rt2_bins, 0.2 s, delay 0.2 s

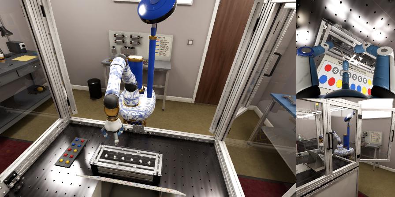R 576 -2 1029, 0 -1 -100, 5 100 -1, 55, tips 0 -43 144, 28 16 134, -27 16 134. Base. Camera 1169 209 1682, -85 -5 -52, -9 100 5

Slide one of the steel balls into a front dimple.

0 142 167 127 128 128 148 200 128 131 127 127 127 128 130 127 127 128 128 128
